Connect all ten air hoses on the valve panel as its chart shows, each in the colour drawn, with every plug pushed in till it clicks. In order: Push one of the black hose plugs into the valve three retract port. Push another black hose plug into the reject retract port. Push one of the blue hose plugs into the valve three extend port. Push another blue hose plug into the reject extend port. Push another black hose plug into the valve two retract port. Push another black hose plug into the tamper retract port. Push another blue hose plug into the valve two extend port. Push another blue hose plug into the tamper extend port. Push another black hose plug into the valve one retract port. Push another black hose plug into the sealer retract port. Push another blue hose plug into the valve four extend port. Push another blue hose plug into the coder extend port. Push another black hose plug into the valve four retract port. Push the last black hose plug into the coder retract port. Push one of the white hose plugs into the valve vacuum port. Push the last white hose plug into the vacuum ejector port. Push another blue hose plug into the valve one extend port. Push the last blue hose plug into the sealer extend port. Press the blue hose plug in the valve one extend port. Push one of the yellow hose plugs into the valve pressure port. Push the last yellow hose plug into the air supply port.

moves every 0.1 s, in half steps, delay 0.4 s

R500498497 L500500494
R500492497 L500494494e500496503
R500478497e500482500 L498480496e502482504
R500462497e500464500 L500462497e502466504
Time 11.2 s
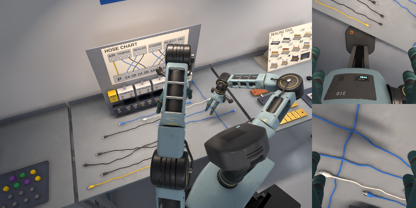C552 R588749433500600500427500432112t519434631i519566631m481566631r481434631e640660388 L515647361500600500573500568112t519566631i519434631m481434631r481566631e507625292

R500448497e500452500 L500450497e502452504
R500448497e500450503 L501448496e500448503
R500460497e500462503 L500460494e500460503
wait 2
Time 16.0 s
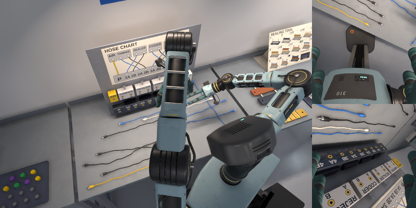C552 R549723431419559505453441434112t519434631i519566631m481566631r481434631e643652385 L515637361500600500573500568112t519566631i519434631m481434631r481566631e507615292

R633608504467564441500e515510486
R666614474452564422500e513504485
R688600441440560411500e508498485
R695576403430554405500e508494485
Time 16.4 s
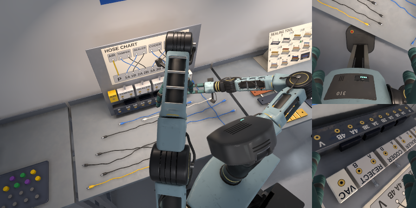C552 R553723445422552535438441448112t519434631i519566631m481566631r481434631e645653384 L515637361500600500573500568112t519566631i519434631m481434631r481566631e507616292

R685542373423536406500e509496484
R637504378428496422500e512508487
R572474417444450449500e519524488
R516458461462414476500e519532490
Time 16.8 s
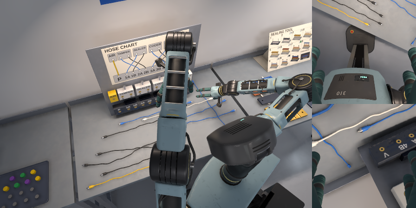C552 R579742446464582545407465489112t519434631i519566631m481566631r481434631e647654381 L515637361500600500573500568112t519566631i519434631m481434631r481566631e507616292

R485452492476396494500e518536495
R473452503485390505500e515534495 L500500497
R471452506489392509500e515534495
R469454504492396512500e511530497
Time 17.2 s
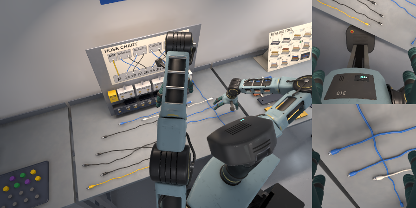C552 R603747430505598517400505504112t519434631i519566631m481566631r481434631e650653378 L515637361500600500573500568112t519566631i519434631m481434631r481566631e507616292

R472456504495402512500e510528498
R473458503499408513500e507524498
R475460501499416513500e507522498
R479464500502424513500e504518498
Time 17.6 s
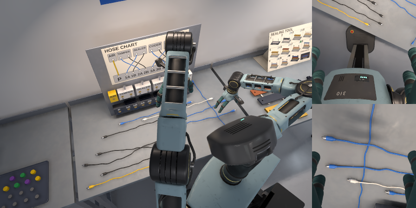C552 R601739428503600505417505444112t519434631i519566631m481566631r481434631e653659376 L515637361500600500573500568112t519566631i519434631m481434631r481566631e507615292

R481468497502432513500e504518498
R484470497503440511500e503514500
R487474496503450508500e501512501
R489478498503460506500e501508501
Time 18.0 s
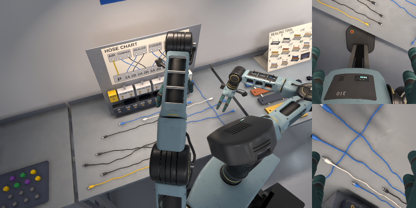C552 R597733429494600502456499410112t519434631i519566631m481566631r481434631e654663376 L515637361500600500573500568112t519566631i519434631m481434631r481566631e507616292

R491484498503470506500e500510503
R494488497502480504500
R497494497500488503500
hold
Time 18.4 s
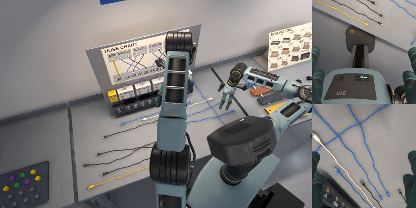C552 R594728429488599500490499400112t519434631i519566631m481566631r481434631e655665376 L515637361500600500573500568112t519566631i519434631m481434631r481566631e507616292

R498498496
hold
hold
hold
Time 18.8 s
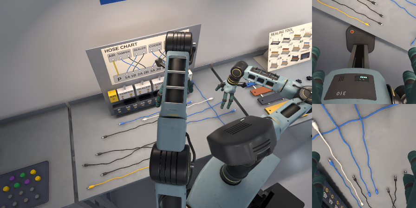C552 R593726429485599499504500400112t519434631i519566631m481566631r481434631e655666376 L515637361500600500573500568112t519566631i519434631m481434631r481566631e507616292

R500498497
hold
R501496496
hold
R500496494
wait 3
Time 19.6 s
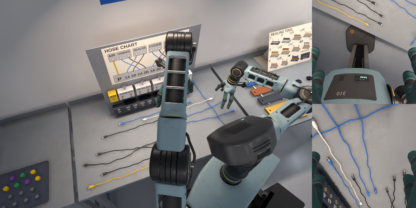C552 R592726429485599499505499400112t519434631i519566631m481566631r481434631e655666376 L515637361500600500573500568112t519566631i519434631m481434631r481566631e507616292

hold
L498500496501502499500
L494504500503506494500
L489508503505512486500
L482514508507518477500
L475518513510524468500
L470522516516530461500
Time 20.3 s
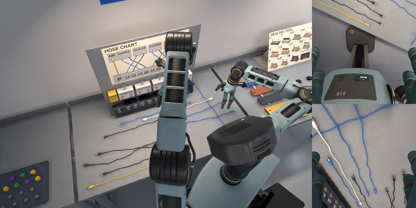C552 R592725429485599499505499400112t519434631i519566631m481566631r481434631e655666376 L515637361500600500573500568112t519566631i519434631m481434631r481566631e507616292

L467526519522534455500
L463530520528536448500
L461532519537536441500
L456532519545534435500
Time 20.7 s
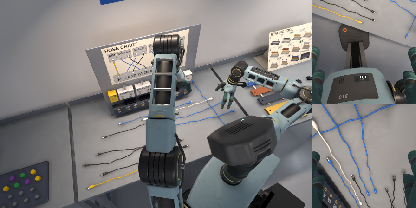C552 R592725429485599499505499400112t519434631i519566631m481566631r481434631e655666376 L513640363513599503579488560112t519566631i519434631m481434631r481566631e502616291

L451532518555530433500e370554453
L447530514563524433500
L438528509570516434500
L428526502579504436500
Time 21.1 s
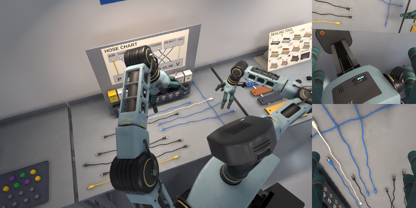C552 R592725429485599499505499400112t519434631i519566631m481566631r481434631e655666376 L509644367538592511582461543112t519566631i519434631m481434631r481566631e486618288

L416524494583490440500
L401528484585472447500
L387534473583456456500
L375542460578442468500
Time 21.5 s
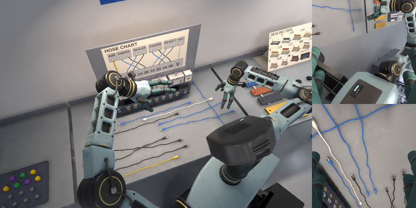C552 R592725429485599499505499400112t519434631i519566631m481566631r481434631e655666376 L500649371573561531562422508112t519566631i519434631m481434631r481566631e465628280

L365556446570428479500
L359570429556414491500
L340590421528396490500
L306610414494378465500
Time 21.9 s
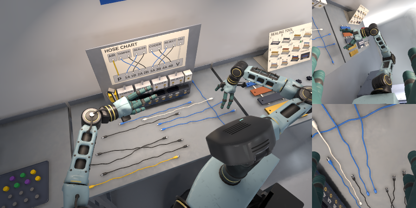C552 R592725429485599498505499400112t519434631i519566631m481566631r481434631e655666375 L485652370578518560539412475112t519566631i519434631m481434631r481566631e447648263

L274636398465366431500
L262664366451358405500
L278688325449354395500e586518392
Re499498501 L316696286449354398500e587498409
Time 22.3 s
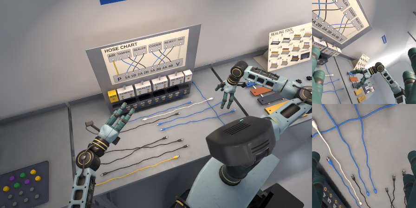C552 R592725429485599499505499400112t519434631i519566631m481566631r481434631e655666375 L460663360540491591547417471112t519566631i519434631m481434631r481566631e446670237

L361688254453354406500e583486426
Re500500500 L409670230453356417500e575474441
L451650219451362423500e564468458
L483622250448386426500e543464474
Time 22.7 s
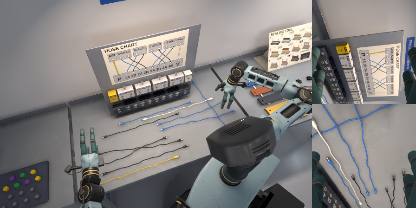C552 R592725429485599499505499400112t519434631i519566631m481566631r481434631e655666376 L427685343475508596513402512112t519566631i519434631m481434631r481566631e458678216

L503592309454418426500e517470491
L517564370464450427500e496476504
L528544418476472428500e485480514
L536526449486484428500e482480514
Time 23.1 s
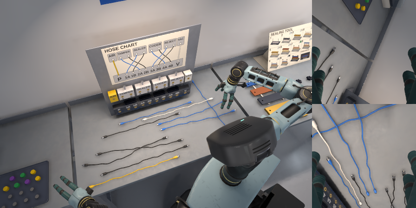C552 R592725429485599499505499400112t519434631i519566631m481566631r481434631e655666376 L407717296429557541445418519112t519566631i519434631m481434631r481566631e472675204

L542512468495490434500e485486511
L544498484503496440500e486484512
L544490493507498447500e489490509
L538484502510502453500e489490509
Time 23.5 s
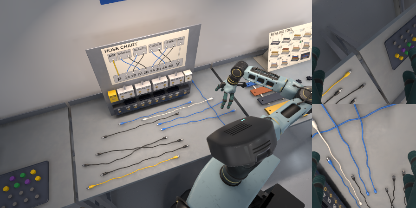C552 R592725429485599499505499400112t519434631i519566631m481566631r481434631e655666376 L411729273451587508414450512112t519566631i519434631m481434631r481566631e475670203

L534480507512502460500e490494508
L527480508511504467500e492494506
L522482509510502474500e493496505
L516486506508502483500
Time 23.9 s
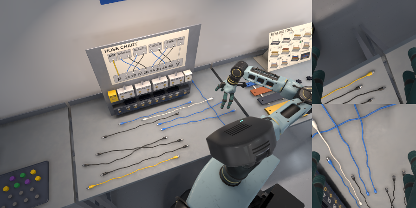C552 R592725429485599499505499400112t519434631i519566631m481566631r481434631e655666376 L418730270477597507403477511112t519566631i519434631m481434631r481566631e474667204

L510490504
L506494503
L501496501501500499500
hold
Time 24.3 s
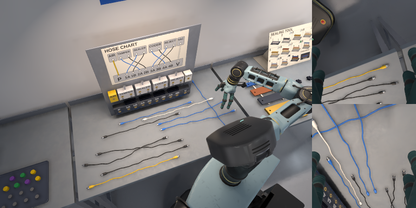C552 R592725429485599499505499400112t519434631i519566631m481566631r481434631e655666376 L423726271499599513401497512112t519566631i519434631m481434631r481566631e473666205

L500500500
hold
L503500500t500497500i500504500m500504500r500496500
L512506511500502500500t500488500i500512500m500512500r500488500
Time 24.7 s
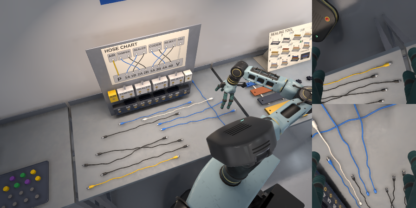C552 R592725429485599499505499400112t519434631i519566631m481566631r481434631e655666376 L424726272502599514401500512112t519566631i519434631m481434631r481566631e472666205

L524514527500506500500t500488500i500512500m500512500r500488500
L544528556497512500500t500489500i500511500m500511500r500489500
L561542582496516502500t500489500i500511500m500511500r500489500
L576552604494518500500t500489496i500511498m500511498r500489498
L585558615494520500500t500489491i500511493m500511493r500489493
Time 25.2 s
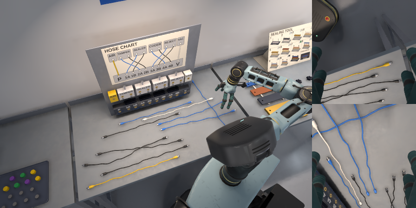C552 R592725429485599499505499400112t519434631i519566631m481566631r481434631e655666376 L424726272502599515401500512111t519564631i519436631m481436631r481564631e472666205

L591562620494522500500t500484483i500513486m500513486r500487486
L593562621494522503500t500487488i500515487m500515487r500485487
L593562621494522503500t500493499i500514497m500514497r500486497
L593560621496522502500t500497496i500504494m500504494r500496494
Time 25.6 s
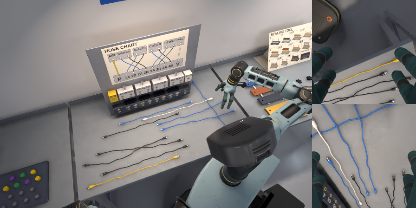C552 R592725428485599499505499400112t519434631i519566631m481566631r481434631e655666376 L432731283502599512402500519077t519546631i519453631m481453631r481547631e466669209

L593560621496522502500i500502494m500502494r500498494e445588633
L596560621496522502500i500499494
L594560620496522504500t500498498i500502498m500502498r500498498
L594562620496522504500t500490495i500514494m500514494r500486494
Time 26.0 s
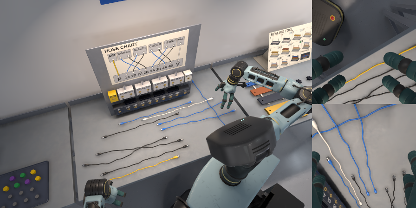C552 R592725429485599499505499400112t519434631i519566631m481566631r481434631e655666376 L445740300503600508404500529047t519530616i519467619m481467619r481533619e453680223

L593562621496522504500t500500499i500501499m500500499r500500499
L593562621496522504500t500503501i500497499m500497499
L591560617496522504500
L585558612496522504500r500503500
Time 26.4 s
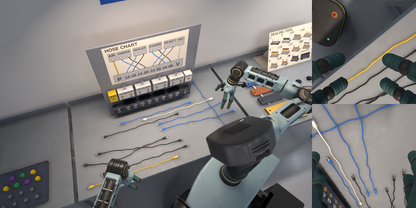C552 R592725429485599499505499400112t519434631i519566631m481566631r481434631e655666376 L461751322503600504409501542041t519528613i519471614m481471614r481529614e445694245

L573548593497518503500t500501500i500499500
L556536572500514503500
L535522542
hold
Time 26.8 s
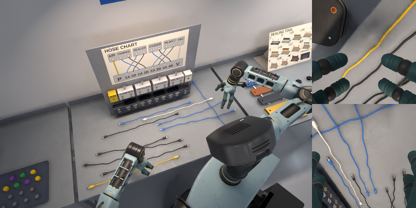C552 R592725429485599499505499400112t519434631i519566631m481566631r481434631e655666376 L475762342501600500415501553038t519528613i519473613m481473612r481527613e447705270

L503504506
hold
hold
L500500497
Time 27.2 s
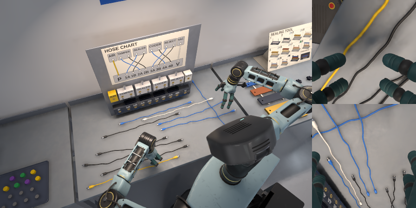C552 R592726429485599499505499400112t519434631i519566631m481566631r481434631e655666375 L485768355499600498420501559040t519528613i519472613m481472612r481528613e454710286

hold
hold
L498498493
hold
hold
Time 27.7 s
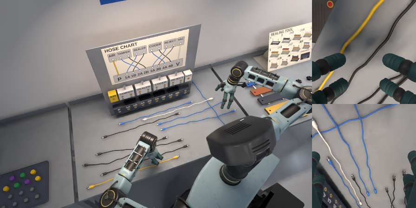C552 R592725429485599499505499400112t519434631i519566631m481566631r481434631e655666375 L486769357499600499420500560040t519528613i519472613m481472612r481528613e455710287

hold
L500500497
B504497494
B512492481
B522485464
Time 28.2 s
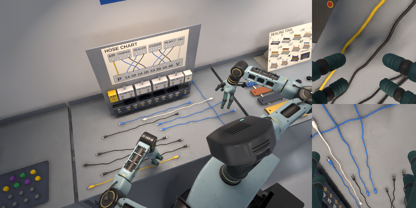C552 R592725429485599499505499400112t519434631i519566631m481566631r481434631e655666375 L486769356499600499420500560040t519528613i519472613m481472612r481528613e454710287

R500504506500500500500 B531478449
B538472437
B542468430
B543466426
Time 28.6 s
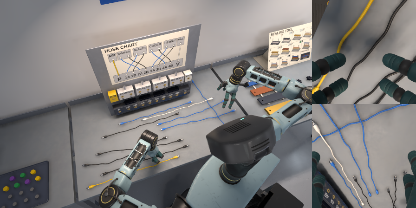C552 R595725429485599499503500400112t519434631i519566631m481566631r481434631e656666376 L487769359499600499421500562040t519528613i519472613m481472612r481528613e454710291

R504498496 B543467427
B540470432
B534475442
B527480455
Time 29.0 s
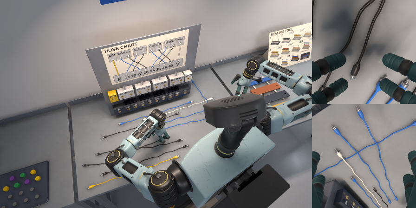C552 R620726443486599502484500401112t519434631i519566631m481566631r481434631e668666377 L500769395499600499435500576040t519528613i519472613m481472612r481528613e454710328

B518487470
hold
hold
hold
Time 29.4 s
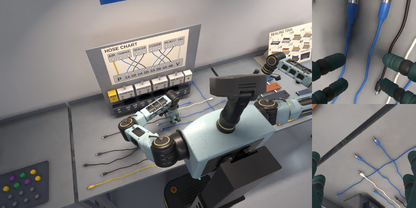C552 R646726450486599505466499406112t519434631i519566631m481566631r481434631e682666375 L520769424499600499450500586040t519528613i519472613m481472612r481528613e462710369

hold
hold
hold
hold
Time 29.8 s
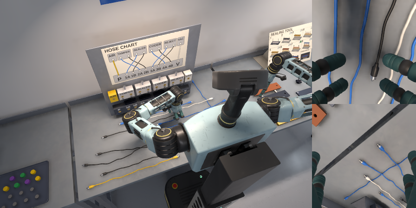C552 R651725450486599505462500407112t519434631i519566631m481566631r481434631e685666374 L524769429499600499453500588040t519528613i519472613m481472612r481528613e466710379

hold
hold
hold
hold
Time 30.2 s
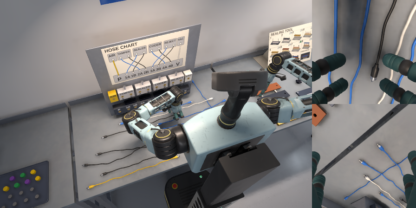C552 R651726450486599505463499407112t519434631i519566631m481566631r481434631e685666375 L524769429499600499453500588040t519528613i519472613m481472612r481528613e466710379

hold
L498500511
L496498526
L495498536500498500500
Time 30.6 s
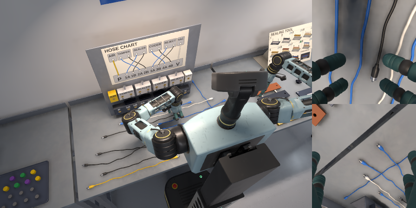C552 R651725450486599505463500407112t519434631i519566631m481566631r481434631e685666375 L524769429499600500453500588040t519528613i519472613m481472612r481528613e466710379

L495498538
L497500527
hold
hold
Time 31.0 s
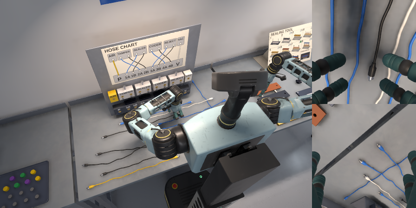C552 R651725450486599505463500407112t519434631i519566631m481566631r481434631e685666375 L523769431499600499453500588040t519528613i519472613m481472612r481528613e467710380

L499498499
hold
hold
hold
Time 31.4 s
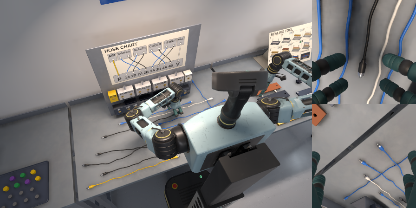C552 R651726450486599505463500407112t519434631i519566631m481566631r481434631e685666375 L523769436499600499452500588040t519528613i519472613m481472612r481528613e469709382

hold
L499498499
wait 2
L501514501500508500500t500493497i500507497m500507497r500493497
L503530503500516500500t500495498
L506550505499524501500t500499498i500501498m500502498r500499498
L506560505500528503500t500499498i500501498m500501498r500499498
L504560504501522501500t500497499i500502499m500502499r500498499
L501552501
